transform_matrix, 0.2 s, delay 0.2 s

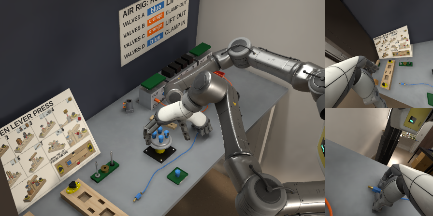R 483 -427 4, -19 -22 -96, -76 65 0, 7, tips 17 34 122, 19 67 124, 7 47 80, -10 44 71. L 674 -31 355, 0 0 -100, -100 0 0, 104, tips 9 10 133, 25 -112 135, 6 -113 135, -11 -113 131. Base. Camera 775 931 1276, -6 -76 -64, -100 6 3
right matrix: -0.620 -0.762 -0.190 0.483 -0.728 0.648 -0.222 -0.427 0.293 0.001 -0.956 0.004; gripper: 0.007; thumb: 0.017 0.034 0.122; index: 0.019 0.067 0.124; middle: 0.007 0.047 0.080; ring: -0.010 0.044 0.071
left matrix: 0.000 -1.000 -0.002 0.674 -1.000 0.000 0.002 -0.031 -0.002 0.002 -1.000 0.355; gripper: 0.104; thumb: 0.009 0.010 0.133; index: 0.025 -0.112 0.135; middle: 0.006 -0.113 0.135; ring: -0.011 -0.113 0.131
base: 0.000 0.000 0.000

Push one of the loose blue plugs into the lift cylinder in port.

right matrix: -0.620 -0.761 -0.190 0.483 -0.728 0.648 -0.222 -0.427 0.292 0.001 -0.956 0.005; gripper: 0.000; thumb: 0.017 0.037 0.122; index: 0.019 0.063 0.124; ring: -0.010 0.044 0.070
left matrix: 0.000 -1.000 -0.003 0.674 -1.000 0.000 0.003 -0.030 -0.003 0.002 -1.000 0.355
